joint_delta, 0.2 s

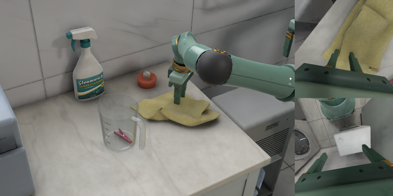R joints 137 13 -89 116 -95 102 -109, 377 6 935, 0 0 -100, 0 100 0, 110. L joints 0 115 5 112 129 -82 82, 464 446 819, -2 3 -100, -56 83 4, 33. Torso joints 138. Camera -478 1116 1750, 67 -39 -63, -49 -87 1

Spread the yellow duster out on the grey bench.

R500500500499500500500500 L499499499500498501500491
